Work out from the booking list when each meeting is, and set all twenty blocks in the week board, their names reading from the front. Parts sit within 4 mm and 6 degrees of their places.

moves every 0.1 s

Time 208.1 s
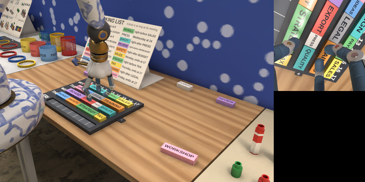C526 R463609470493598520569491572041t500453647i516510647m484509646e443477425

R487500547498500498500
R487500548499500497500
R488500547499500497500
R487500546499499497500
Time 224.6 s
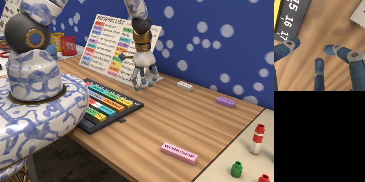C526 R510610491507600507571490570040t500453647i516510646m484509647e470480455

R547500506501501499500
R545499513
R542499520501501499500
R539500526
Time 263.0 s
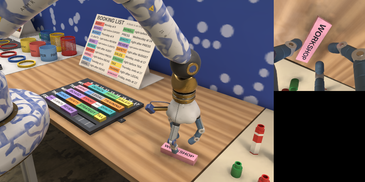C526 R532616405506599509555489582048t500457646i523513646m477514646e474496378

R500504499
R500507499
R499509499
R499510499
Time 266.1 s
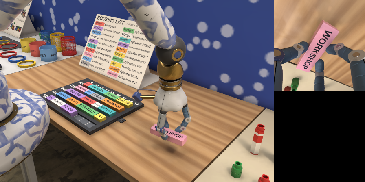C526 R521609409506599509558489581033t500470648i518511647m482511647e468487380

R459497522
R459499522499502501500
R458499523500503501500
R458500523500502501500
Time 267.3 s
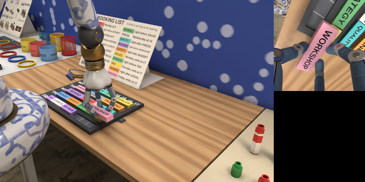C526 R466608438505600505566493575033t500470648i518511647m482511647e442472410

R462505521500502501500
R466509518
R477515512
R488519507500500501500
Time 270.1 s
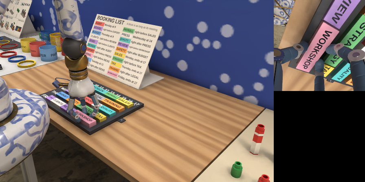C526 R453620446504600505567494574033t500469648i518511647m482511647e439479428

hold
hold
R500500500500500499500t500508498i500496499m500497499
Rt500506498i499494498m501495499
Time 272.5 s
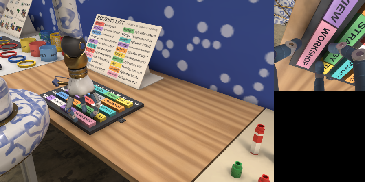C526 R453619446505600505567493574048t500457647i522513646m478513647e437477426

R500487499
R500486500
R500486500
R501488500
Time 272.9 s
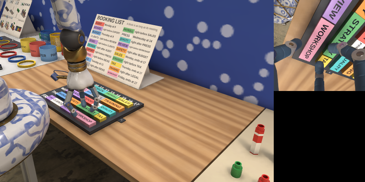C526 R453612445505600505567493574048t500457647i522513646m478513647e434473421

R501490501
R500494501
R500496501
R500498500
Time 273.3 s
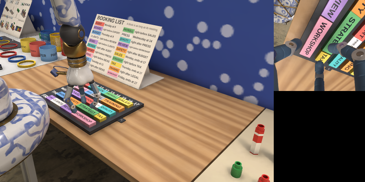C526 R453609446505600505567493574048t500457647i522513646m478513647e433471419

hold
hold
hold
R498497502t500503500i513507501m488507500
R496493504t500497500i517510501m483510500e498496494
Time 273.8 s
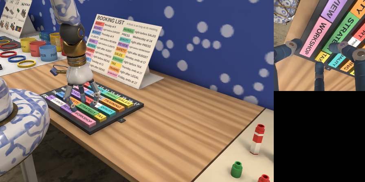C526 R452608446505600505567493574054t500458647i527516647m473516647e432471418

R493488507t500491500i521512500m479512500e494494491
R490483510t500485500i519511500m481511500e487491490
R486477514t500483500i518510500m482510500e481489489
R483473517t500482500i517510500m483510500
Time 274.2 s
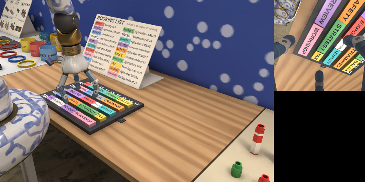C526 R447600451505600505567493574100t500442647i550529647m450529647e427467414

R479472520t500483499i517509499m483510499
R475474523t500484500i516509499m483510499
R473477527t500486499i514508499m486508499
R471481528t500491500
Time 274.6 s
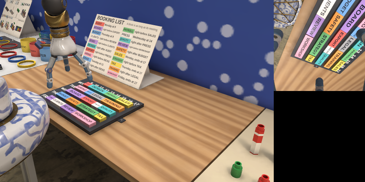C526 R436589462505600505567493574142t500422647i569540646m430540646e418463410

R471483529t500494500
R471485529t500498500
R470486529
R469487529
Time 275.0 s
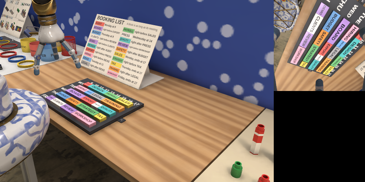C526 R423582474505600504567493574142t500418647i572541646m429541646e414463412

R471487528
R474488527
R478490522
R482492517
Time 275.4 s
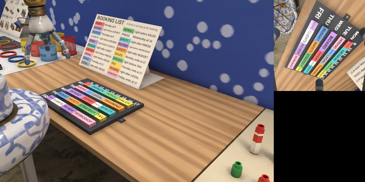C526 R412578485505600504567493574142t500418647i572541646m429541646e411465417

R488494511
R493496507
R497498503
hold
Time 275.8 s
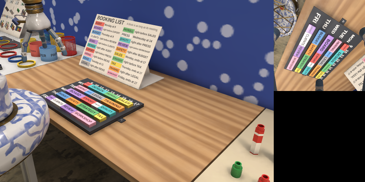C526 R410576487505600504567493574142t500418647i572541646m429541646e410466419

hold
hold
hold
hold
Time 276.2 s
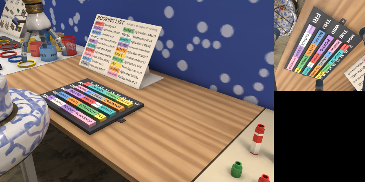C526 R410576487505600505567493574142t500418647i572541646m429541646e410466419

hold
hold
hold
hold
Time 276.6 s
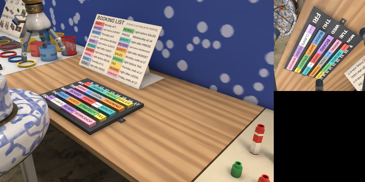C526 R410576487505600505567493574142t500418647i572541646m429541646e410466419

done
